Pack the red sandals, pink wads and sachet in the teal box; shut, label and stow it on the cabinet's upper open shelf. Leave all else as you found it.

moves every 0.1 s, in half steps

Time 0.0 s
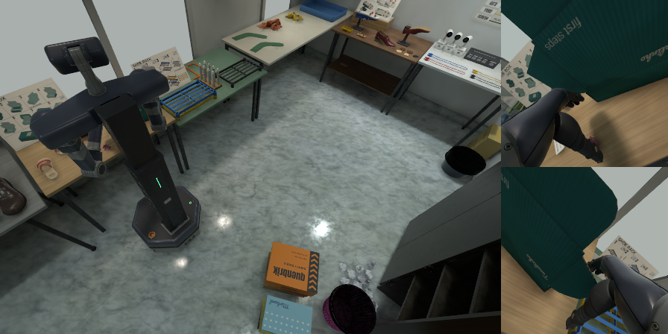C553 R343748577500600500426500567096t515488623i521606624m504606625r487607622l472604602e371761523 L293767514500600500574500433096t515512623i521394624m504394625r487393622l472396602e304764435

R500498498t500501500i500499500m500499500r500499500 L500498498
R509494505505494507500t500509501i500491501m500491500r500491500l500493504 L479496481504504503500
R522488517509486518500t500512501i500487501m500488500r500488500l500491505 L446492455509510507500
R529484525513484522500t500514501i500487501m500488500r500488500l501491504 L428486440515512510500
R530484527516482525500t500513500i500488500m500488500r500488500l501490504 L425484438515514510500
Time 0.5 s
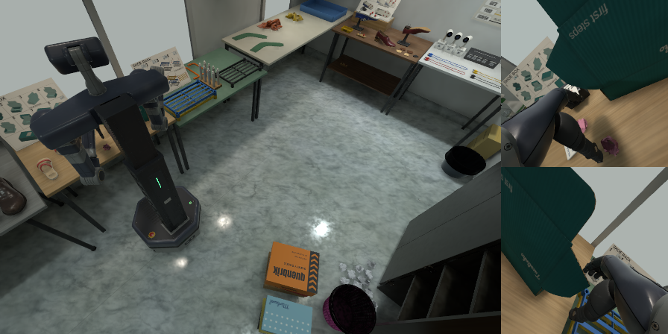C553 R347745582487599507420485559074t515503625i521590626m504593625r488593622l472594607e373762524 L280765505495600508568509428096t515512623i521394624m504394625r487393622l472396602e307764423

R530486529516482525500t500512500i500489500m500488500r500488500l500492502 L424484440515514510500
R528486531516482525500t500501500i500496500m500492500r500493500l500493501 L424484442515512510500
R530486531516482525500t500512500i500496500m500497500r500495500l500494500 L424486442513512510500
R532486529514482524500t500503500i500496500m500496500r500496500 L420488441513514510500
R535500524513484522500t500503500l500497500 L418488439515514510500
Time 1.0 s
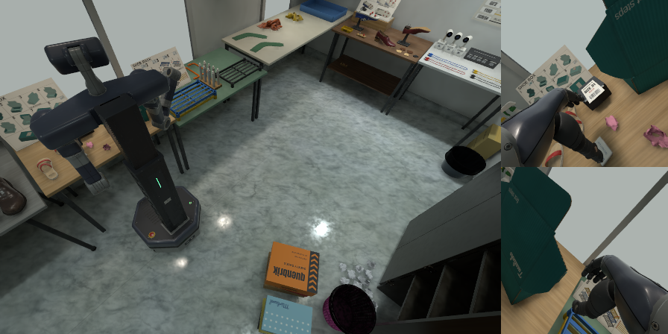C553 R355741591462591517419458540051t515515625i521580626m504581625r488581622l473583609e375761527 L258761490488597522557524422096t515512623i521394624m504394625r487393622l472396602e319762410

R536524516510488516500t501509498i500494499m500495499 L421488437515514510500
R538550506506492511500t502524495i500488498m500493498 L421488437515514510500
R541572496505494507500t500498500i500501500m500500501 L423488438515514510500
R533562495m500502501 L424486440515514510500
R515528496m500503501 L424484444515514510500
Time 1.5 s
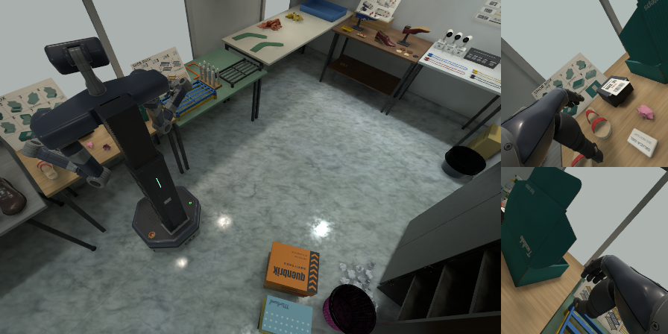C553 R364755592453586519420450533046t515517624i521578625m504579625r488580622l473582609e377762521 L235757474483591537543541420096t515512623i521394624m504394625r487393622l472396602e317764422

L424486444513514510500
L426488440513514510500
L446492455511510508500
L479496481
hold
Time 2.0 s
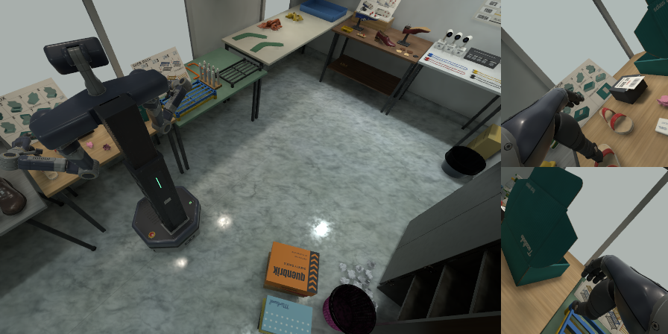C553 R363755592454587519420450533049t515515624i521579625m504579625r488580622l473582609e377762521 L221755464481586547534551421096t515512623i521394624m504394625r487393622l472396602e299763434

hold
hold
hold
B500499500
B499491500
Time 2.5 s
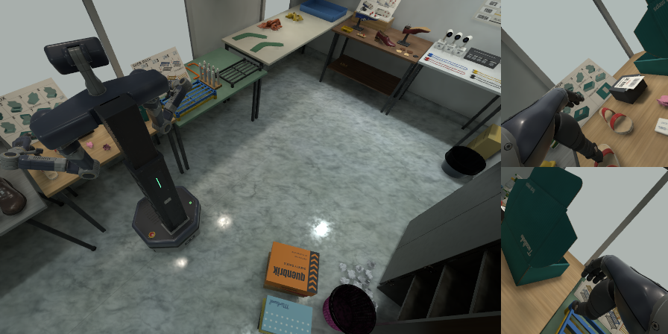C553 R364755592454587519420450533050t515515624i521579625m504579625r488580622l473582609e377762521 L221755464481586546534550420096t515512623i521394624m504394625r487393622l472396602e299763434

L502498498 B496478501
B494465501
B492454501
B491447501
B491444501
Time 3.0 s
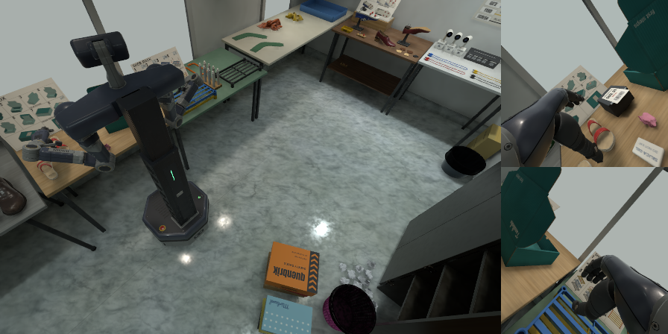C553 R383756607454587519420450533050t515515624i521579625m504579625r488580622l473582609e393762534 L241755478481587546534550420096t515512623i521394624m504394625r487393622l472396602e316764447

B491445501
B491450501
B493459501
B495471501
B497484500
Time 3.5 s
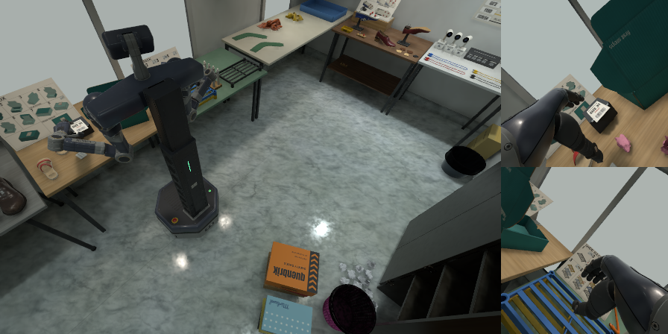C553 R400756621453587518420450532050t515514624i521579625m504579625r488580622l473582609e412762550 L259754493480587546534550420096t515512623i521394624m504394625r487393622l472396602e335763463

hold
L495502493
hold
hold
hold
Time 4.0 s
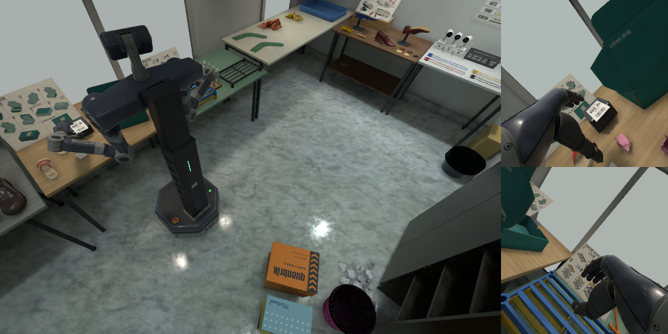C553 R400755621454587519419450532050t515514624i521579625m504579625r488580622l473582609e413762551 L258755492481587546534550421096t515512623i521394624m504394625r487393622l472396602e336763463

hold
hold
hold
R464498486501488492500
R429498477503478482500
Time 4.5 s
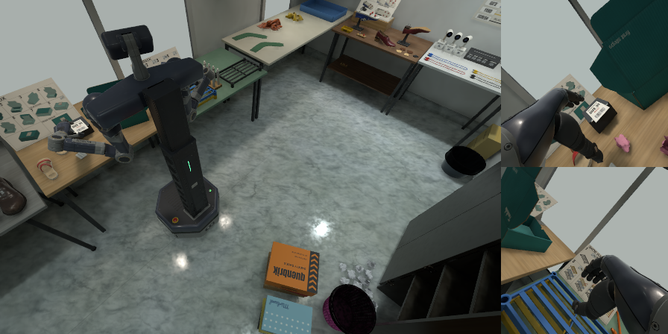C553 R395755619457589516416454527050t515514624i521579625m504579625r488580622l473582609e413762550 L259755492481587546534550421096t515512623i521394624m504394625r487393622l472396602e336763463

R415498475503474480500
R417498477501474480500
R418498477501474480500
R418502477503474480500
R417506475503474482500
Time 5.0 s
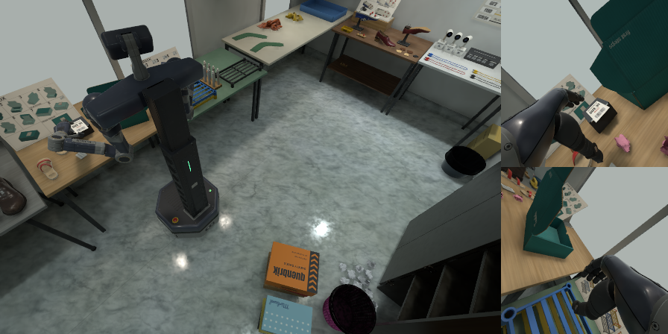C553 R372756613472596509404472503050t515514624i521579625m504579625r488580622l473582609e410762552 L259755492481587546534550421096t515512623i521394624m504394625r487393622l472396602e336763463

R417506473503474482500
R415506473503474480500
R415504475503474480500
R415502475503474482500
R415502473501474482500
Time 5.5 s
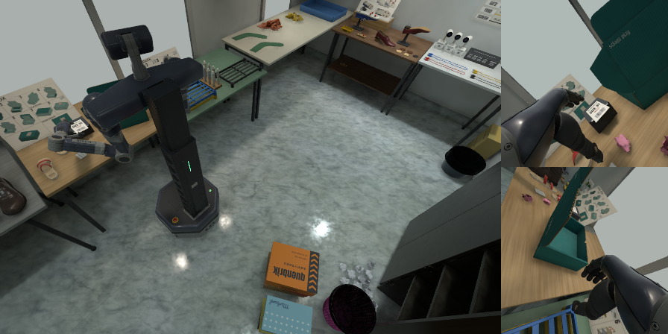C553 R348758606489599506403491478050t515514624i521579625m504579625r488580622l473582609e404759560 L259755492481587546534550421096t515512623i521394624m504394625r487393622l472396602e336763463

R415502473501474480500
R417500473503474480500
R417502473503474482500
R415502471503474482500
R414502469503474482500
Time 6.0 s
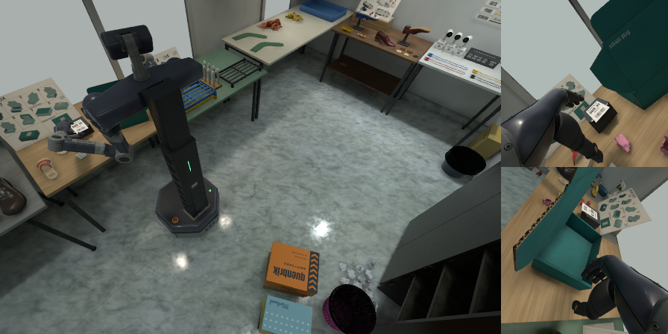C553 R324759599508599507412510454050t515514624i521579625m504579625r488580622l473582609e390750570 L259755492481587546534550421096t515512623i521394624m504394625r487393622l472396602e336763463

R422502468502476484500
R455500479502486490500
R487498492
hold
hold
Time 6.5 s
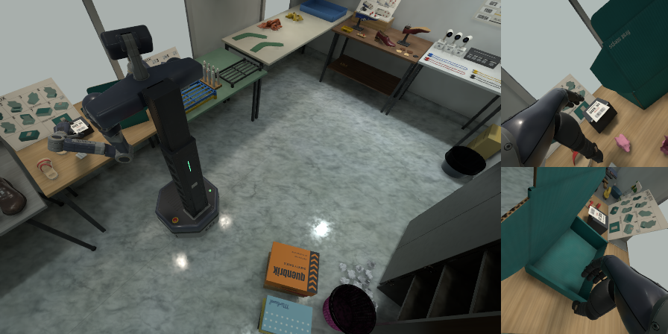C553 R316759596514599508417516446050t515514624i521579625m504579625r488580622l473582609e382744573 L259755492481586546534550421096t515512623i521394624m504394625r487393622l472396602e336764463

hold
R502500500
hold
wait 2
R505538507
R504576513
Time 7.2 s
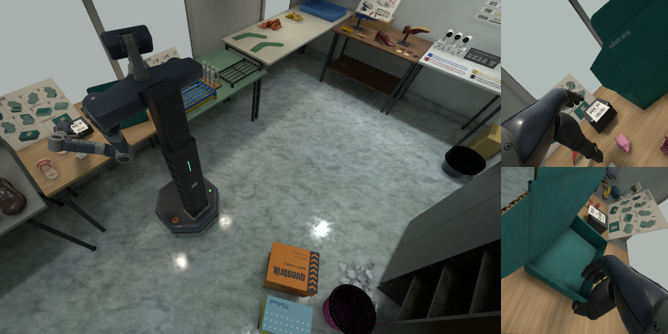C553 R316763596513599508417516447050t515514624i521579625m504579625r488580622l473582609e383745572 L259755492481586546534550421096t515512623i521394624m504394625r487393622l472396602e336763463

R502578510
R501564508
R503556505
R504548501
R504528499
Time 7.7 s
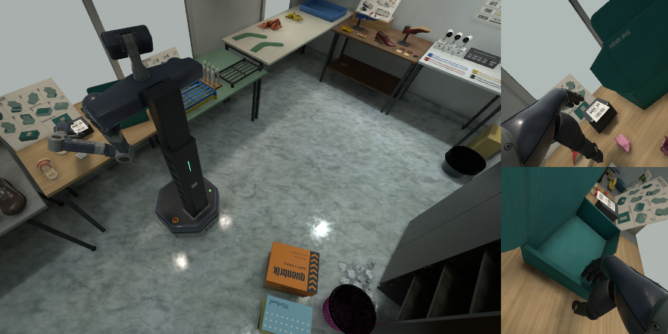C553 R316781598514599508417516447050t515514624i521579625m504579625r488580622l473582609e387750568 L259755492481587546534550421096t515512623i521394624m504394625r487393622l472396602e336763463

hold
hold
hold
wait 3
R500496498
hold
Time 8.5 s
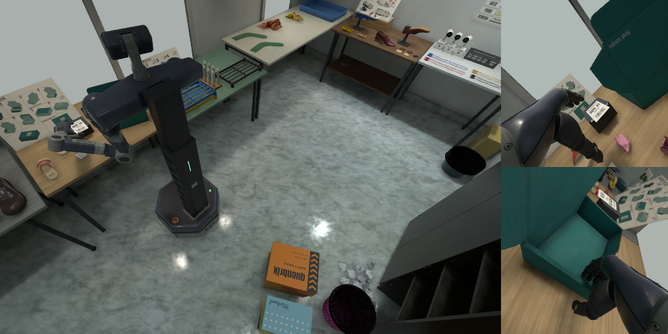C553 R316782598513599508417516447050t515514624i521579625m504579625r488580622l473582609e388750568 L259755492481587546534550421096t515512623i521394624m504394625r487393622l472396602e336763463

hold
hold
Rt500509500i500492500m500491500r500491500l500491500
Rt500513500i500488500m500488500r500488500l500488500
Rt500512500i500488500m500487500r500488500l500488500
Rt500511500i500488500m500487500r500487500l500488500
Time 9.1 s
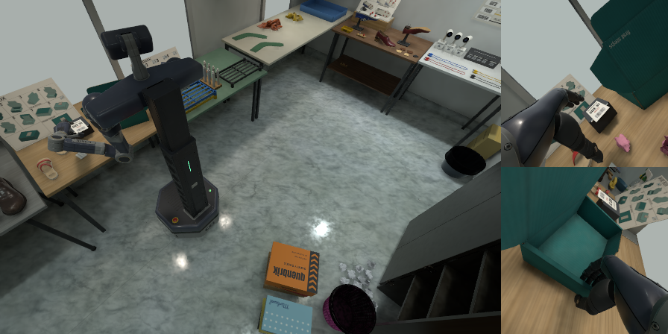C553 R316782598513599508417516447024t515527624i521566626m504566626r488567622l472569609e388750568 L259755492481587546534550421096t515512623i521394624m504394625r487393622l472396602e336763463

Rt500510500i500489500m500494500r500489500l500490500
Rt500505500i500494500m500494500r500494500l500495500
Rt500504500i500496500r500497500l500497500
Rt500501499i500497499m500499499r500495500l500494500
Rt500508497i500495498m500498498
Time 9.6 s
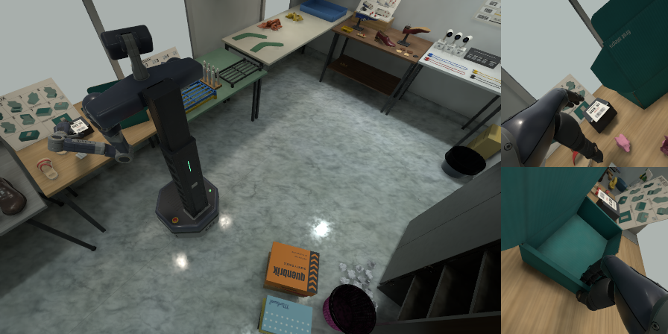C553 R316782598513599508417516447009t515534624i521558625m504559625r487556622l472558609e388750568 L258755492481587546534550421096t515512623i521394624m504394625r487393622l472396602e336763463

Rt501512495i499493497m500497498
Rt501514495i499493497r500497499
Rt502517494i499491497m500497499r501495498
Rt502518493i500491496
Rt502519493i500490496m500496498l500499500
Rt502518494i500490497m500496499
R509498493500508500500t503527488i499485494m501493497r500494498
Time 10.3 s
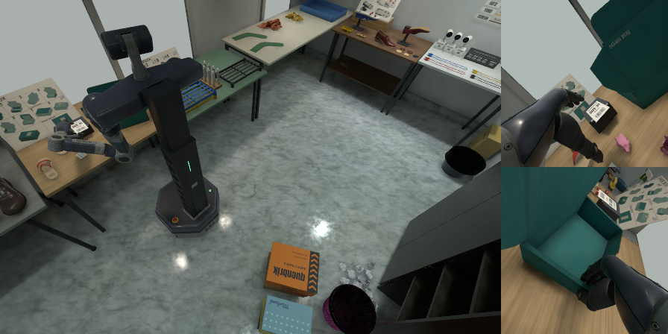C553 R316782598513599508417516447005t515536624i521556625m504557624r488556622l472555609e388750568 L259755492481587546534550421096t515512623i521394624m504394625r487393622l472396602e336763463

R521498481500522500500t505535481i499480491m501491496r501493497
R529498472500532500500t505536481
R529500470500534500500t505537480i501479490m500490495r501493497l500499500
R525502469500534500500i503478490
R523502469500534500500t503530485i503481492m501493497r500497499
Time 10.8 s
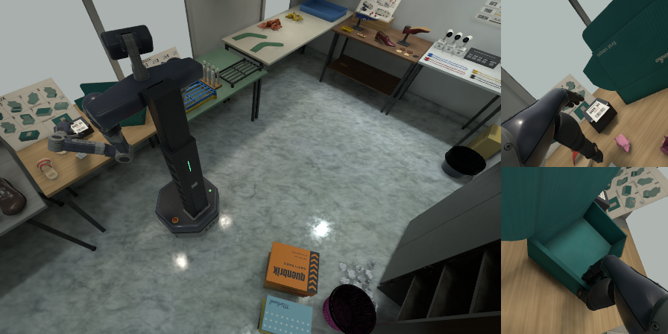C553 R323782591515599504405515474004t516537623i521556625m504555624r488553621l472554609e395757559 L259755492481587546534550421096t515512623i521394624m504394625r487393622l472396602e336763463

R524500465500534498500t502526489i500484494m501494498
R524498463500534498500t502530486i499482493m501493497
R520498461500534500500t503534483i499481491m500491496r501495498
R518496460500534500500t503533483i498482492m500492496
R516496460500534498500t501529487i496486494m500494497
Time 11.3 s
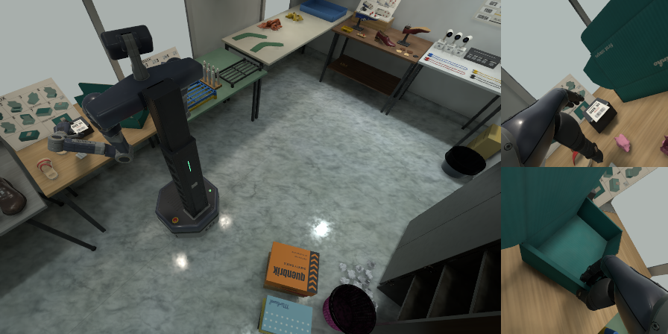C553 R329782580515599499401515506004t515536624i519555625m504555624r488554622l473554609e404762547 L259755492481587546534550421096t515512623i521394624m504394625r487393622l472396602e336763463

R510498461500534498500t502529486
R508500463500534500500t503528487i502484493r500496498
R508500461500534500500t502527488i500485493
R504500460500534500500t502529487i499484493m500493497
R500502460500534500500t503533484i499483492m500492496r501495498
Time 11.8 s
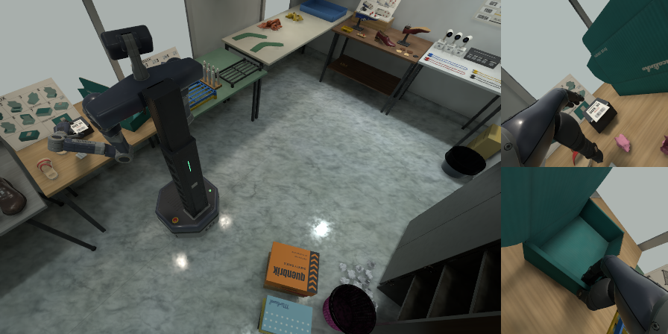C553 R330782569514599494409515538004t515536624i519556625m504555624r487554622l473554609e410764540 L259755492481587546534550421096t515512623i521394624m504394625r487393622l472396602e336763463

R498502457500534500500t504536481i500480491m501491495r501494498
R496500459500534500500t503529486i500484493m501493496r501496498
R494500461498534500500t502528487
R492500462498536500500t503532484i499483492m500492496r501494497
R489500464500536498500t504536481i500481491m500491495
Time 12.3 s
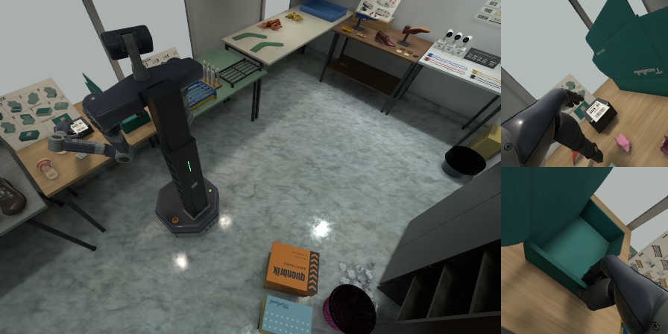C553 R327782558511599490426515566004t515537624i518556625m504555624r488554621l473554609e410764538 L259755492481587546534550421096t515512623i521394624m504394625r487393622l472396602e336763463

R487500466500534498500t504534482m501491496r500496498
R483500465500534500500t502527488i501485494m501493497r500497499
R483500467500534500500t502528487
R481498469498534500500
R480498471498534500500t503532484i499483493m500491496r501494498l501498499
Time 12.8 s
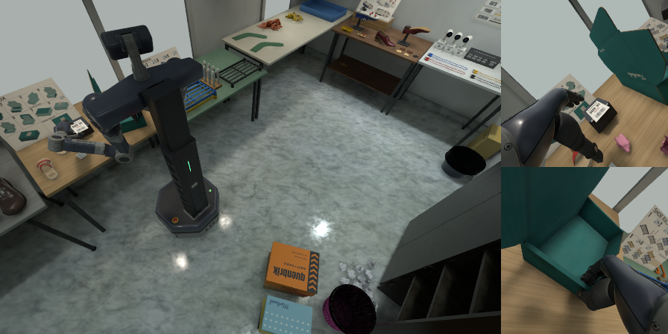C553 R322782549508599486451516586004t515537624i520556625m504556624r487555622l472554609e402763540 L258755492481587546534550421096t515512623i521394624m504394625r487393622l472396602e336763463

R478498474500536500500t504535481i499481491m501490495r501494497
R478498474500536500500t503529486i500484493m501492496r501495498l500499500
R476498474498534500500t503530485
R473500478498534500500t503534483i496484493m500492496
R471500479500534500500l500499500
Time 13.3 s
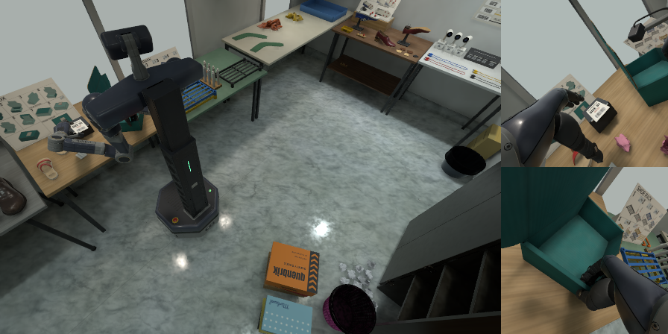C553 R314782542503599485482516597004t515536624i521555625m505555624r488554622l473553609e389759540 L258755492481587546534550421096t515512623i521394624m504394625r487393622l472396602e336763463

R468500483500534502500t501527488i499487494m500494497r500496498
R468500487498534502500t502530485i500484493m500492496r501495498
R467500489498534500500t502526488i500486494m500493497r501496498
R467500493500534500500t502527488m500494497
R466500497500534500500t502531486i497486494m500493497
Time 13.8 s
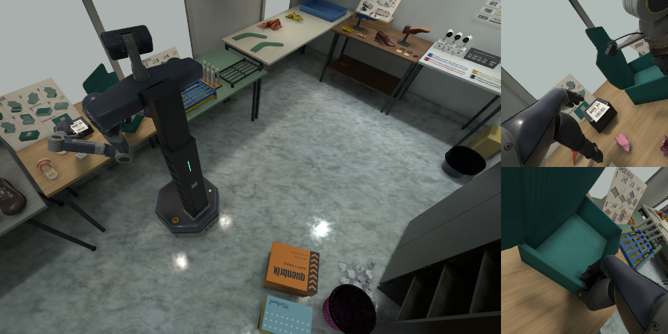C553 R304782539498599485514516598004t515536624i522555625m504555624r488554621l473552609e375753537 L258755492481587546534550421096t515512623i521394624m504394625r487393622l472396602e336763463

R464500499500534500500t503535482i498484493m501492496
R464500497500534500500t503533484m501492496
R466500499500534502500t502527488i499487495m500494497r500497499
R467500503500534502500t502529487m500493497
R467502505500534502500t503533484i497485493m500492496r500496498
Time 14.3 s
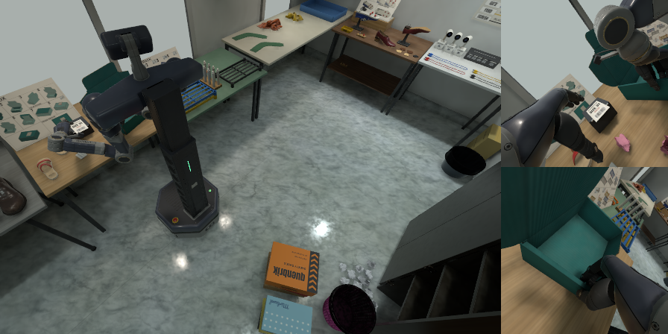C553 R293782539493599486545515588004t516536624i522555625m504555624r487554622l473552609e362742532 L258755492481586546534550421096t515512623i521394624m504394625r487393622l472396602e336763463

R465502507500534502500t504536481i498482491m501491495r501495498
R466502511500534500500t504537480i498481491m501490495
R466500513500534500500
R476500511500526502500t503535482i495484493m500492496r500496498
R491500507500514502500t503536481i497482492m500491496
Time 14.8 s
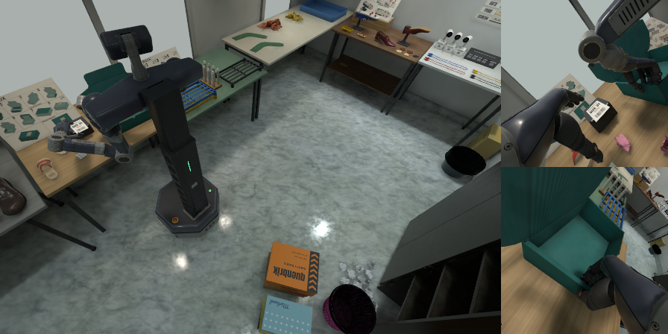C553 R285782541490599489567515573004t516537624i521556625m505555624r488554621l473552609e349726530 L258755492481587546534550421096t515512623i521394624m504394625r487393622l472396602e336764463

R502500502t503532484i499483493m500492496
Rt505535481i502481491m500491495
Rt505537480i503480491m500490495
Rt502520492i500489496m500495498r500498499 Lt500497501i500502501m500501500r500502500l500501501
Rt499500500i498499499m501500500r500500501 Lt500491502i500504501m500502500
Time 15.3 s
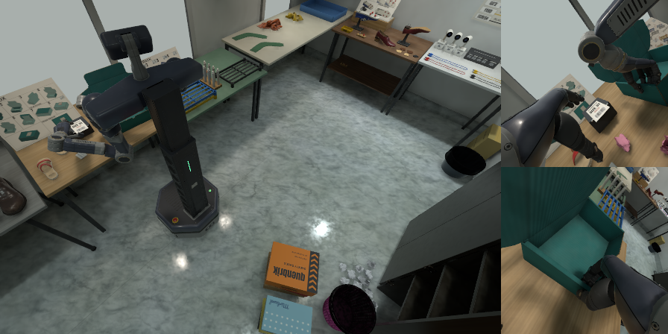C553 R284782542489599489568516571005t515536624i519556625m504555624r487554621l473552609e349725530 L258755492481586546534550421096t515510624i521396625m504394625r488394622l472396603e336764463

Rt499499500i499501500m501502500r500502500l500502500 Lt500497501i500502501m500501500
Rt499498500i498503500m500503500r500503500l500503500 Lt500502499i500499500m500501500
Rt500498499i498504500m500504500r500504500l500505500
Rt500493500i499509500m500508501r500509500l498511500
Rt500485500i500516500m500514501r500515500l499519500
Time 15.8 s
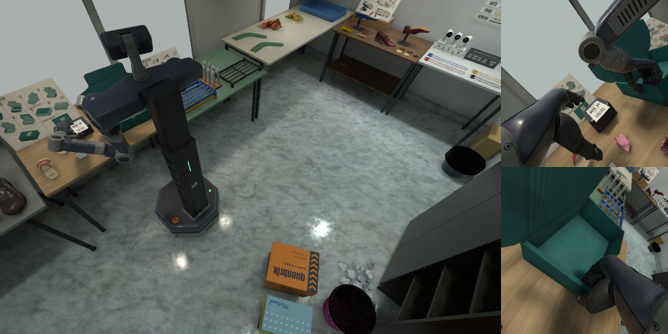C553 R285782542489599489568516571019t515529624i517563625m504563625r487562621l472562609e349725530 L258755492481586546534550421096t515510623i521397625m504396625r488395622l472397603e336764463

Rt500483500i500517500m500517501r500519500l500521500
Rt500488500i503513500m500513500r500515500l501514500
Rm500507500l500509500
Ri503503500l500504500
hold
hold
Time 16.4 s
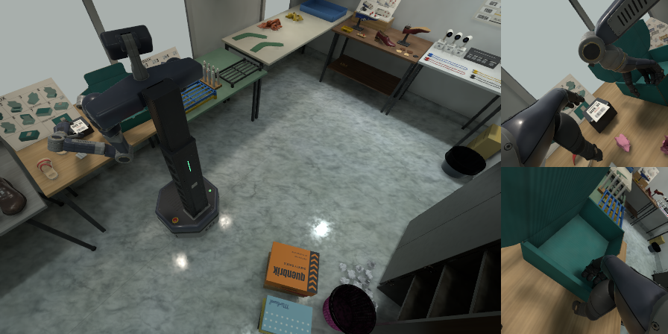C553 R284782542489599489568516571050t515514624i521580625m504579625r487580621l473582609e349725530 L258755492481586546534550421096t515510623i521397625m504396625r488395622l472397603e336764463

hold
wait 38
R504478501
R504440501
R502422502500496500500
R499428506498488498500
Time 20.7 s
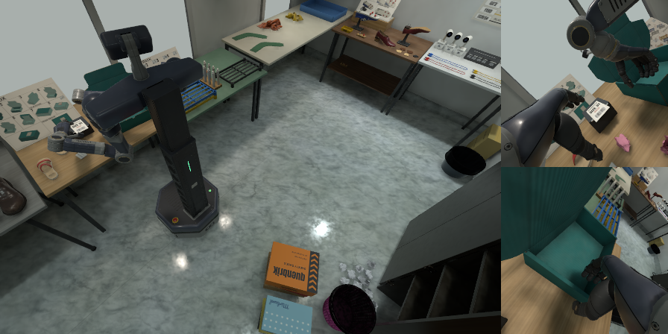C553 R284770542489599488567516573050t515514624i521580625m504579625r487580621l473582609e349724531 L258755492481586546534550421096t515510623i521397625m504396625r488395622l472397603e336763463

R493446507499478496500
R487462508499470494500
R482474509499466494500
R480478511497466495500
R482480511497466495500
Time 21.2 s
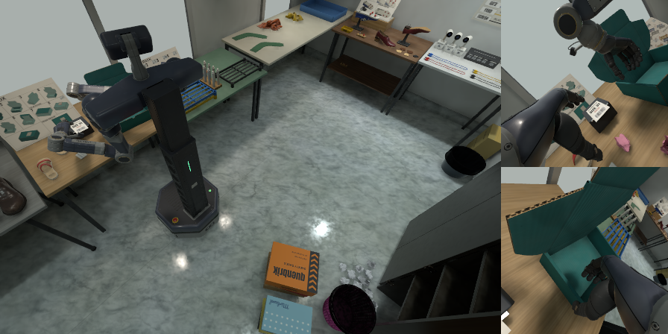C553 R280761545499599484543515589050t515514624i521580625m504579625r487580621l473582609e346718532 L258755492481586546534550421096t515510623i521397625m504396625r488395622l472397603e336764463

R490480515499464496500
R501482520500464498500
R514486526500466500500
R525488532500466502500
R537490538502466502500
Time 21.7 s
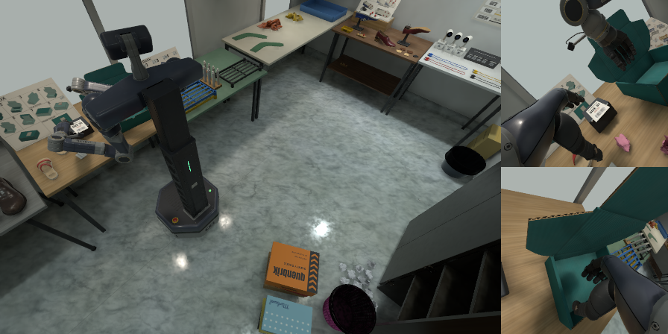C553 R282757552505599485511514598050t515514624i521580625m504579625r487580621l473582609e350726538 L258755492481587546534550421096t515510623i521397625m504396625r488395622l472397603e336764463

R550492542501466504500
R560494546501466506500
R571498553503466507500e567564551
R580502561503466509500e579564551
R585504564503468509500 L489502490494496499500
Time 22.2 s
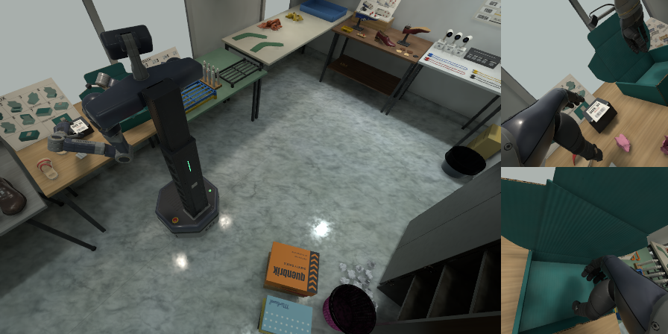C553 R298757565503599489480512597050t515514624i521580625m504579625r487580621l473582609e368745551 L258755492481586546534550421096t515510623i521397625m504396625r488395622l472397603e336763463

R588506562503468509500 L465508474483492493500
R582504561503466509500 L449512462475488490500
R576502560502466510500 L444514457473486492500
R576502558504468511500 L446514459473486492500
R580504557506468511500 L448514460473486492500
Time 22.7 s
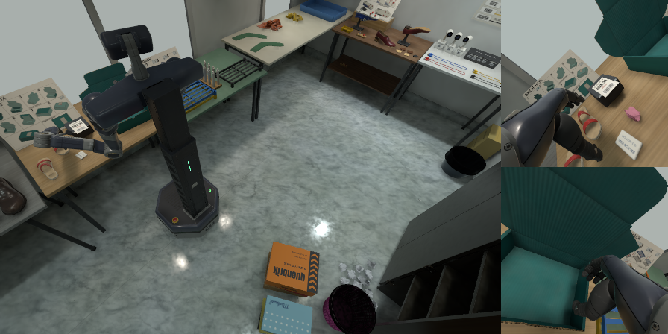C553 R323758583496600492447505585050t515514624i521580625m504579625r487580621l473582609e393758554 L243760481485596522548527416096t515510623i521397625m504396625r488395622l472397603e321759467

R581504553508470511500 L445514461473486492500
R575502550510470512500 L443512463473486492500
R570500547512470514500 L443512461473486492500
R568500547514472514500 L445516461473486492500
R566498544516474517500 L447516462475486492500
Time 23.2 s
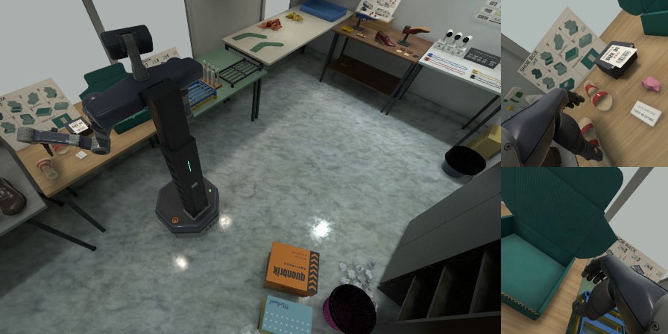C553 R340758596486599500428490568050t515514624i521580625m504579625r487580621l473582609e410764543 L229764470492600498559503419096t515510623i521397625m504396625r488395622l472397603e307753468

R562496542515474519500 L445516461475486492500
R561496540518474517500 L445516461473488492500
R559496539518476517500 L443518461473488492500
R561496538517476519500 L456514469479490495500
R563496538517474519500 L482504487
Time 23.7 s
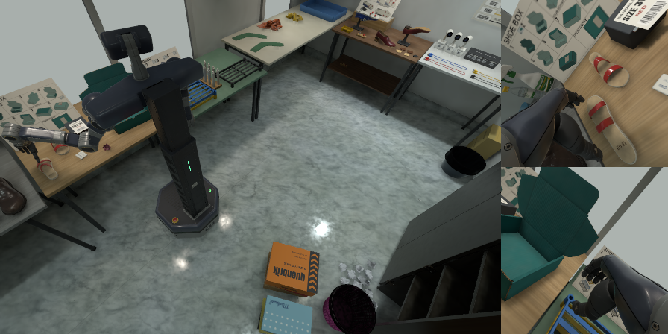C553 R358757609465593511417464543050t515514624i521580625m504579625r487580621l473582609e415764535 L214769458502596473567479429096t515510623i521397625m504396625r488395622l472397603e296745465

R563494538517474519500 L498498498
R561494540517474519500
R546496529514480514500
R520498513
hold
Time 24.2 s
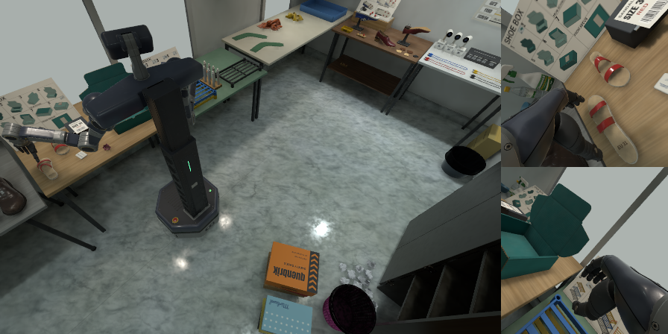C553 R369756616452587514417450524050t515514624i521580625m504579625r487580621l473582609e414764541 L214769459501596473567479429096t515510623i521397625m504396625r488395622l472397603e296745465

R500498498500500500500
hold
hold
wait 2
R502502500 L504498501
hold
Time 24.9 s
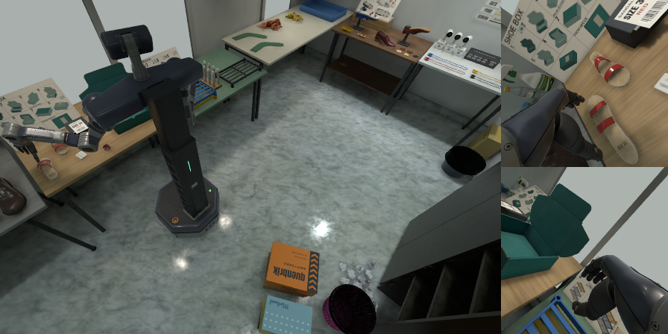C553 R368756616452587514417450524050t515514624i521580625m504579625r487580621l473582609e414764541 L214769459501596473567479429096t515510623i521397625m504396625r488395622l472397603e296745465

R502500498
hold
hold
L498526502500494500500
L495554503500490500500
L497564506500490500500
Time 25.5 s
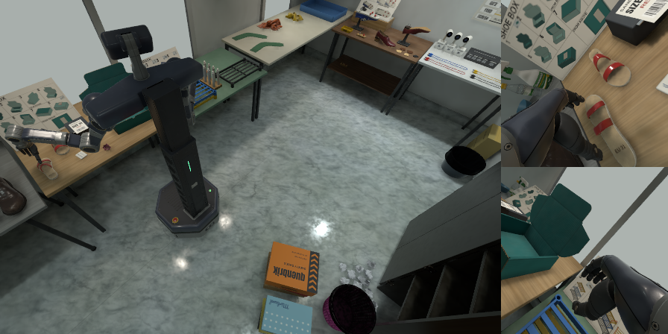C553 R368756616452587514417450524050t515514624i521580625m504579625r487580621l473582609e414764541 L213775459503596473570479432096t515510623i521397625m504396625r488395622l472397603e298746466

L497558506500492500500
L500552502
L500542500
L502524498
hold
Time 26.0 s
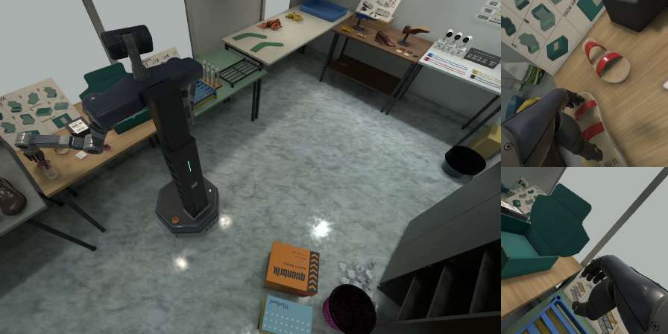C553 R368756616452587514417450524050t515514624i521580625m504579625r487580621l473582609e414764541 L213788460504596473572479434096t515510623i521397625m504396625r488395622l472397603e301749465

hold
hold
Lt500491501i500503500m500504500r500504500l500501501
Lt500484501i500511500m500512500r500512500l500507504
Lt500485501m500512500r500512500l501508504
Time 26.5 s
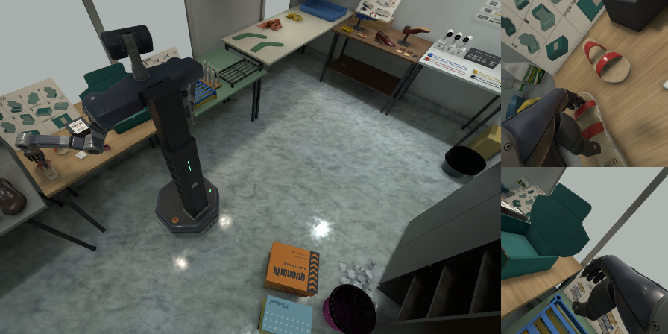C553 R368756616452587514417450524050t515514624i521580625m504579625r487580621l473582609e414764541 L213788460504596473572479434078t515498624i521406627m504404625r488404622l472402606e301749465

Lt500488500i500507499m500512500r500512500l501510504
Lt500488500i500509499m500512500r500512500l500511503
Lt500498500i501500500m500512500r500512500l500510502
Lt500494500i500501500m500499500r500499500l500502500
Lt499486500i500503501m500498500r500497500l500498500
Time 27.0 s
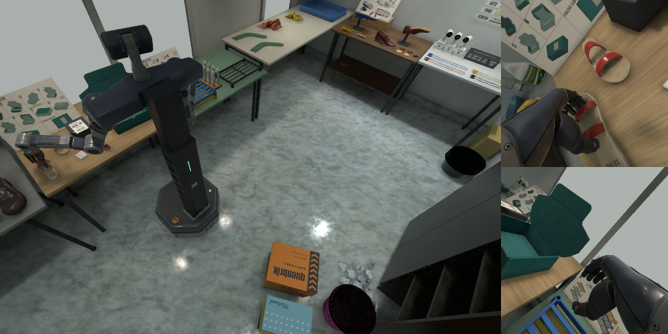C553 R368756616452587514417450524050t515514624i521580625m504579625r487580621l473582609e414764541 L213788460504596473572479434068t516493624i521409625m504412626r487414622l473414609e301749465

Lt499479498i499506500m500499499
Lt500483498i500507500m500504499r500501500
Lt500486499i500509501
Li500510501m500506500r501502500
Lr501502500
Li500509500
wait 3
L502494500
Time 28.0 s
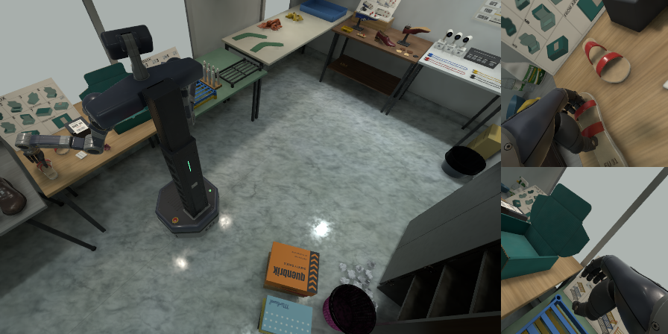C553 R368756616452587514417450524050t515514624i521580625m504579625r487580621l473582609e414764541 L213787460504596473572479434066t515490624i521409625m504410626r487413622l472412609e301749465

L502468500
L506442503502502502500
L527432510503512507500
L552436518505522509500
L567440524506526511500e533522511
